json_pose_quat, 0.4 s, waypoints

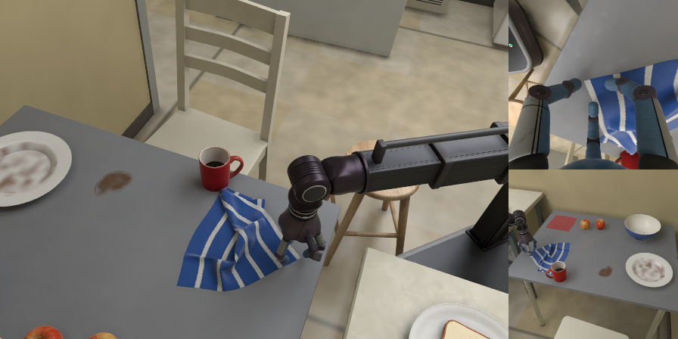R 741 -140 26, 0 0 -100, 79 -61 0, 42, tips 0 -29 146, 25 14 146, -25 15 147. Camera 1090 312 897, -31 -60 -73, -91 41 5
{"arm": {"position": [0.741, -0.140, 0.026], "rotation": [0.000, -0.898, -0.439, 0.002], "gripper": 0.042, "thumb": [0.000, -0.029, 0.146], "index": [0.025, 0.014, 0.146], "middle": [-0.025, 0.015, 0.147]}}

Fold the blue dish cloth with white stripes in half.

{"arm": {"position": [0.741, -0.141, 0.015], "rotation": [0.000, -0.898, -0.440, 0.002], "thumb": [0.000, -0.029, 0.147], "index": [0.025, 0.015, 0.146]}}
